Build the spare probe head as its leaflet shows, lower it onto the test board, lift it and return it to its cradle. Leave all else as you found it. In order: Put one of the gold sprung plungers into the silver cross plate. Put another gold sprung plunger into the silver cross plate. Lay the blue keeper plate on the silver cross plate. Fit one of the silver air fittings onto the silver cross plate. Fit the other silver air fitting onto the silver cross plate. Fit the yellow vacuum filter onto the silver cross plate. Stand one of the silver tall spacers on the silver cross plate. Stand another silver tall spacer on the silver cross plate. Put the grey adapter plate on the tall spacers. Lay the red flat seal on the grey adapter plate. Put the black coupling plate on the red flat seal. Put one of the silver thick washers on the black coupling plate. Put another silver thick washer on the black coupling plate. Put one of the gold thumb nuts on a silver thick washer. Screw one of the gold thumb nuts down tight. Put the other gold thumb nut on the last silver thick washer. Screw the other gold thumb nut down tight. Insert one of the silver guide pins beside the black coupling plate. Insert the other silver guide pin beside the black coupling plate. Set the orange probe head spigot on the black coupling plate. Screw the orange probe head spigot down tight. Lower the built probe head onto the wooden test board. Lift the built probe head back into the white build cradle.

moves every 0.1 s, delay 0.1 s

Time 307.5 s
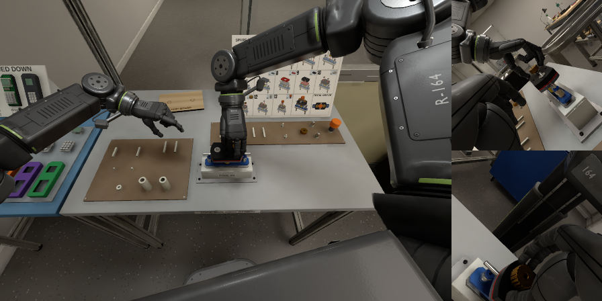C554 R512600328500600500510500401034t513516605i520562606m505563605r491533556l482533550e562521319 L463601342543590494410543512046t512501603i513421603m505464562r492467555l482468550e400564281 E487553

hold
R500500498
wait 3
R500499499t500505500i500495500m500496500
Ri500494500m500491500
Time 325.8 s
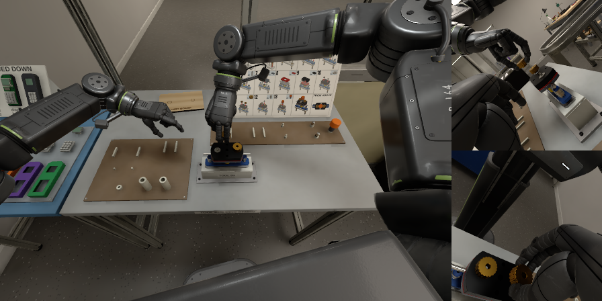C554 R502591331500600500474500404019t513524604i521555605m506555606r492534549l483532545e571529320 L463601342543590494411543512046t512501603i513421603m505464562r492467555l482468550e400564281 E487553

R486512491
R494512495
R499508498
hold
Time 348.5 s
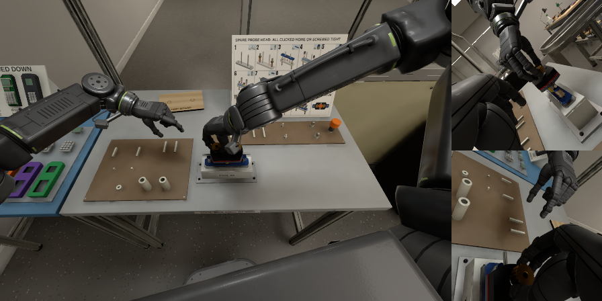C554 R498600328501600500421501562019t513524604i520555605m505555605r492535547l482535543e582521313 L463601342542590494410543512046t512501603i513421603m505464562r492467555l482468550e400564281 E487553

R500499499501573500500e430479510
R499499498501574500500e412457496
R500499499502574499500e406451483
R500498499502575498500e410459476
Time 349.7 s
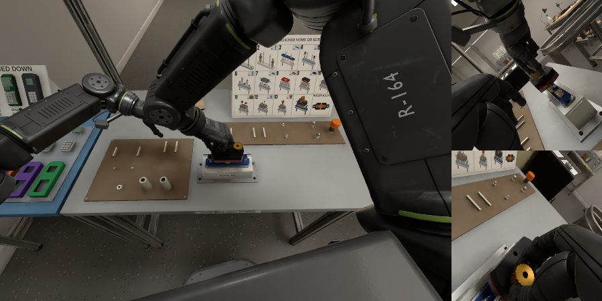C554 R498600328500600501600500509019t512524604i520555605m505555605r492536547l482535543e528508306 L463601342543590494411543512046t512501603i513421603m505464562r492467555l482468550e401564281 E487553

R501498499499514500500
R501499499
Rt503518494
Rt503517494i498491497m500492497
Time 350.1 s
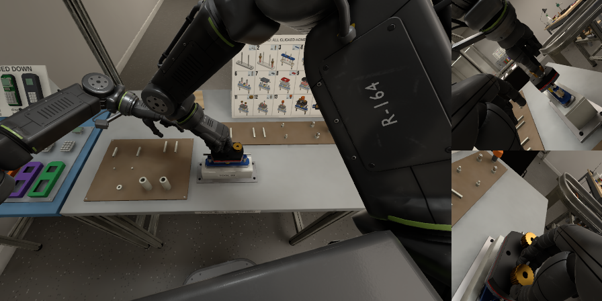C554 R498600328500600500599500484019t512524604i521555605m505555605r492536547l482535543e524508305 L463601342543590494411543512046t512501603i513421603m505464562r492467555l482468550e401564281 E487553

hold
hold
Rt504519493i498490497m500491496
R502498499t504520493
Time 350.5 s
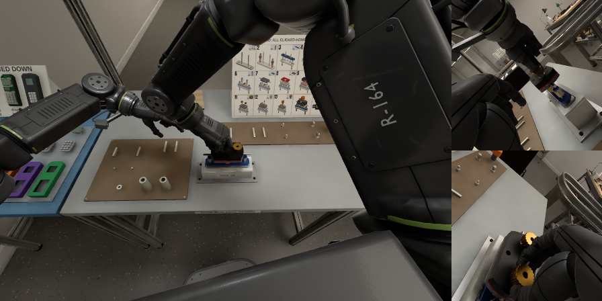C554 R498600328500600500599500484019t512524604i520555605m505555605r492536547l482535543e524508305 L463601342543590494411543512046t512501603i513421603m505464562r492467555l482468550e401564281 E487553

hold
hold
R502499499500497500500t502513496i499493498m500494498
R502499499500493500500t500503500i500498500m500499500
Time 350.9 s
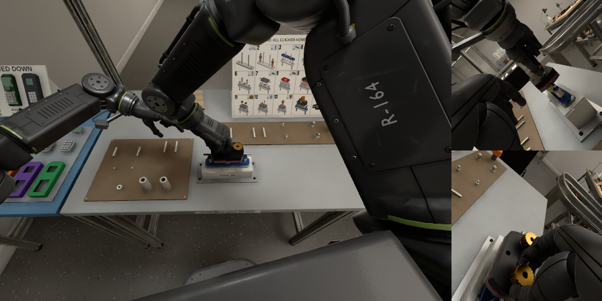C554 R498600328500600500599500484019t512524604i520555605m505555605r492536547l482535543e524508305 L463601342543590494411543512046t512501603i513421603m505464562r492467555l482468550e401564281 E487553

R502499499500483500500t500499500i500501500m500501500e506501504
R502499499500472500500t500499500i500502500m500502500e513502508
R502500499500456500500t500499500i500502500m500502500e524503513
R501500500500442500500t499499500i500503500m500503500e528499511
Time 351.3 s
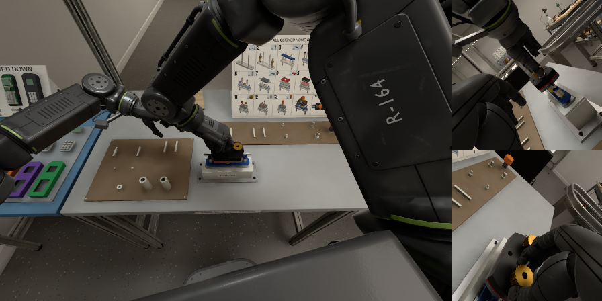C554 R498600328501600500600499499023t513521605i520557605m505556605r492536547l482535543e526508306 L463601342543590494411543512046t512501603i513421603m505464562r492467555l482468550e401564281 E487553

R500499499500433501500t499495499i500505500m500505500r500500501l500500501e526490503
R500499499500428501500i500504500r500499504l500499504
R501499498500427500500r500499503e535486500
R501499497500426500500t500499500r500499505e553501512
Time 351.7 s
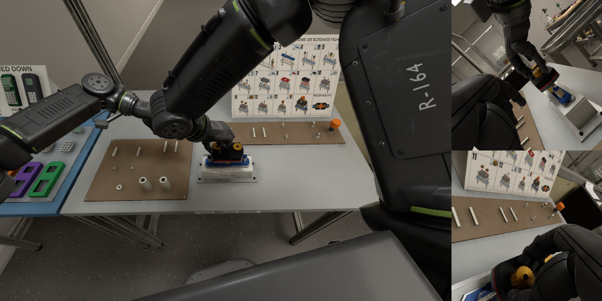C554 R498600329500600500578500563031t512517604i520561605m505561605r492536548l482534544e534506307 L463601342543590494411543512046t512501603i513421603m505464562r492467555l482468550e401564281 E487553

R501499498500427500500l501498503
R501500498500427500500r500500503l501499503e578521520
R501500498500427501500e590537520
R501499498500427501500r500500502e597552517
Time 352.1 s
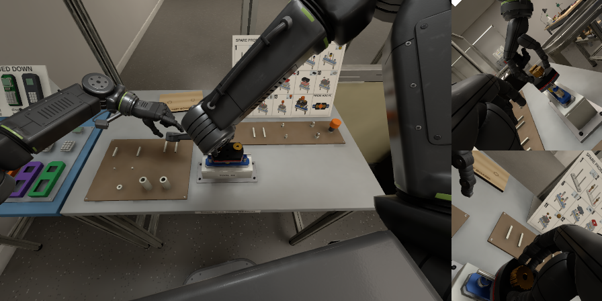C554 R498600329501600500507500600033t512516604i520562605m505562605r492534553l482532548e552506311 L463601343543590494411543512046t512501603i513421603m505464562r492467555l482468550e401564281 E487553

R502499499500427501500l500500501e592555508
R503500500500428501500e574546498
R503500500500434501500r500499501
R502499501500442502500
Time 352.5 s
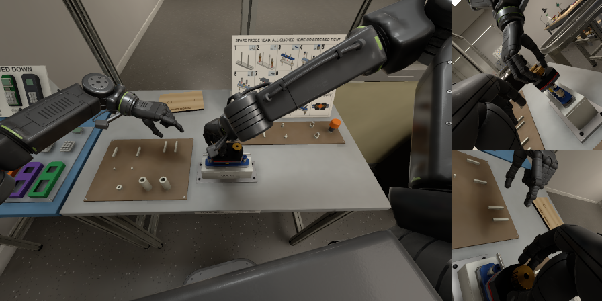C554 R498601328502600499432502574033t512516604i520562605m505562605r492534555l482532550e580521315 L463601342542590494410543512046t512501603i513421603m505464562r492467555l482468550e400565281 E487553

R500498501500449502500e513507497
R498498502500451502500e513532506
R498499502500450502500
R500499500499445502500
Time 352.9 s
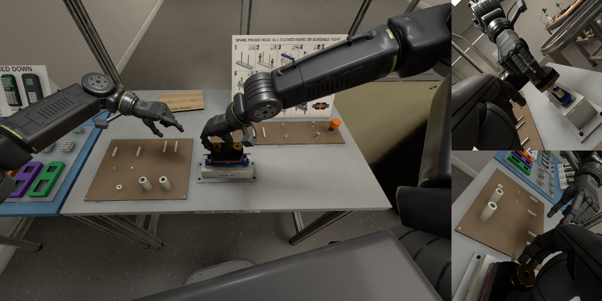C554 R498600328502600501402502521033t512516604i520562605m505562605r492534556l482532550e587524313 L463601343543590494411543512046t512501603i513421603m505464562r492467555l482468550e401564281 E487553

R501499499499438502500
R500499498499432501500
R499499498499428501500e460531521
R499499498499427501500e447516521
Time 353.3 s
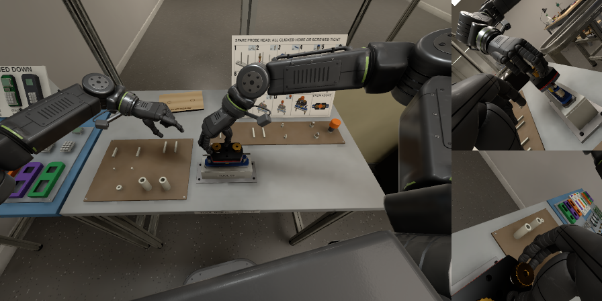C554 R498601328501600501410502457033t512516604i520562605m505562605r492534556l482532550e586540318 L463602342542590494410543512046t512501603i513421603m505464562r492467555l482468550e400565281 E487553

R498499497498426500500e435489517
R498499497499429500500e422452508
R499499498500439499500e416430496
R501498500501454499500e423430486
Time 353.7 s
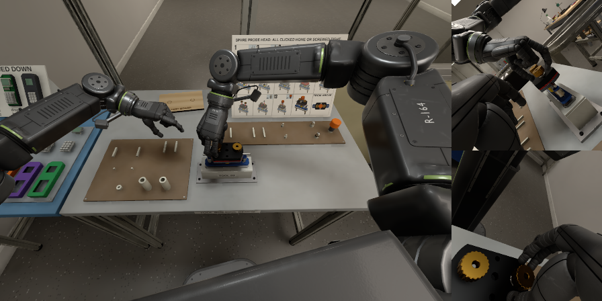C554 R498601327499600500469500405033t512516604i520562605m505562605r492534556l482532550e568540323 L463601342542590494410543512046t512501603i513421603m505464562r492467555l482468550e400564281 E487553

R502497502501473499500e446453485
hold
hold
hold
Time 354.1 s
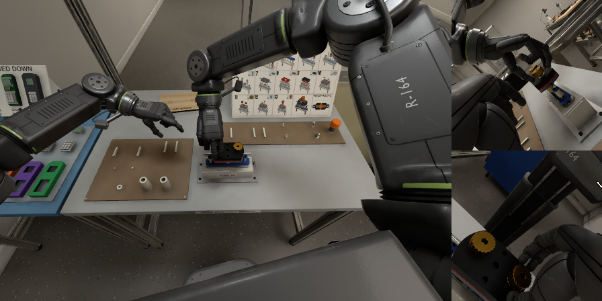C554 R498600328500600499509499400033t512516604i520562605m505562605r492534556l482532550e550522320 L463601342543590494411543512046t512501603i513421603m505464562r492467555l482468550e401564281 E487553

hold
Ri500499500m500499500
Rt501504500i500495500m500495500
R501500499501501500500
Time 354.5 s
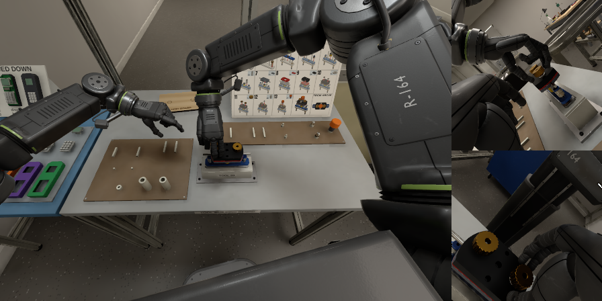C554 R498600328500600500510500401033t512516604i520562605m505562605r492534556l482532550e549521319 L463601342543590494411543512046t512501603i513421603m505464562r492467555l482468550e400564281 E487553

R501500499501502500500t500504500i500495500m500495500
R502500499500504500500t500504500i500495500m500495500e506506503
R501499499500508500500e510508504
R501499499500515500500t500504500i500500499m501500500e519512506
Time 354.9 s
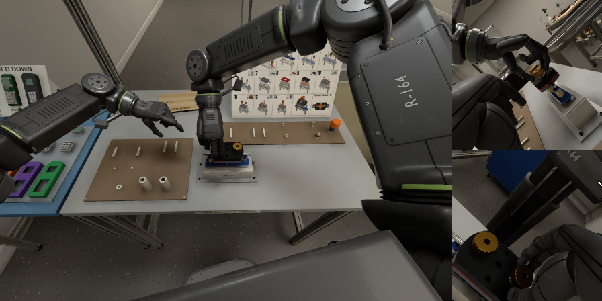C554 R498600328500600500508500400023t513520604i520556605m505556605r492534556l482532550e549521319 L463601342543590494411543512046t512501603i513421603m505464562r492467555l482468550e400564281 E487553

R501500500500525500500i499498499m500498499r500500499e529515506
R501500499500541500500t501512497i499494498m500494497r500500498l500501499e547523506
R502500499500556500500t503518494i499489497m499490496r500500497l501500498e562527502
R502500499500567501500t503519494i499489497m500490496e572528496
